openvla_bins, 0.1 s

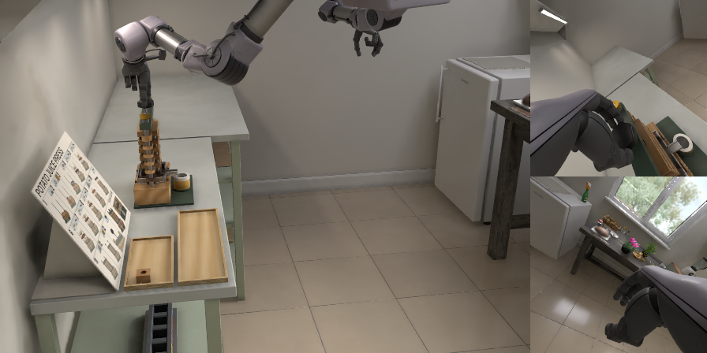R 382 -468 2281, 2 93 37, 100 -2 0, 39, tips 14 20 124, 23 74 125, 5 73 126, -11 40 66, -27 38 59. L -356 -227 1794, 2 93 37, 14 36 -92, 43, tips 14 -17 124, 23 -75 125, 5 -75 125, -12 -42 58, -27 -39 53. Base. Camera 757, -2 -93 -37

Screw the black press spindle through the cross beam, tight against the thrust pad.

128 128 128 128 128 128 105 128 128 128 128 128 128 128 128 128 128 128 128 128 128 128 127 128 128 127 89 113 133 128 127 128 128 128 128 128 128 128 128 128 130 128 128 130 128 128 128
